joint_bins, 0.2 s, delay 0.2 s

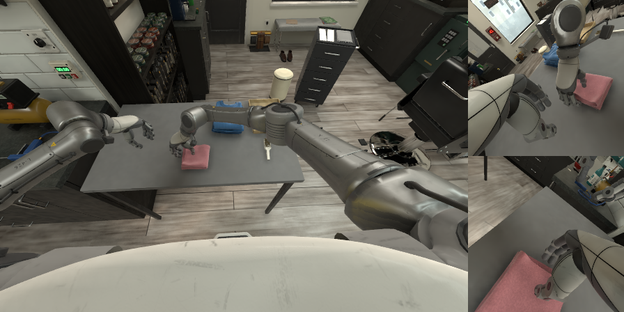R joints 70 5 -82 50 -86 46 142, 559 213 44, -1 -12 -99, 4 99 -12, 51, tips 13 17 134, 25 84 135, 7 84 135, -11 85 132. L joints 13 69 -22 130 57 -61 21, 533 338 185, 0 0 -100, -86 50 0, 35, tips 14 -26 134, 25 -77 135, 6 -77 136, -11 -77 131. Torso joints 819. Base. Camera 125 0 683, 54 -3 -84, -5 -100 0

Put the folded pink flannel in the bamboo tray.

126 126 128 123 129 127 124 126 128 128 128 128 128 128 128 128 128 128 128 128 128 128 128 128 128 128 128 85 128 128 128 128 128 128 128 128 128 128 128 128 128 128 128 128
